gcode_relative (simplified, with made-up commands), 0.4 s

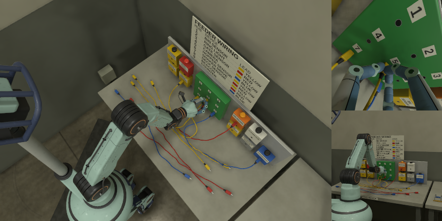R 635 -125 136, 91 -24 -32, -7 -88 47, 3, tips 0 -13 145, 2 0 140, -8 10 145. Base. Camera 96 -373 1343, 28 28 -92, 63 -78 -5

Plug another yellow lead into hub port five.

G91 G1 X-6.7 Y0.9 Z0.8 A0.0 B0.0 C0.0 S8.0
M100 (base) 0.3 0.0 0.0
